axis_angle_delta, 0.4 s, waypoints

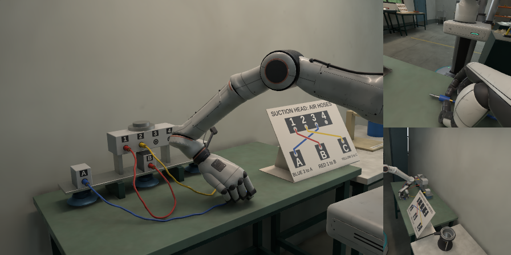R 574 122 2, 8 -48 -88, -99 -17 0, 0, tips 25 50 154, 26 80 156, 9 64 89, -14 60 80, -31 59 72. Base. Camera -296 780 490, 86 -46 -21, -48 -87 -4

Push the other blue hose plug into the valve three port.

position: 1.0 1.8 5.8; rotation: 0.02 -0.32 0.95 6.2; gripper: 0.0; thumb: 0.2 1.2 -0.5; index: 0.3 -1.2 -0.6; middle: 0.0 0.1 -0.1; ring: -0.1 0.1 -0.1; little: 0.0 0.0 -0.1
base: 0.0 0.0 0.0
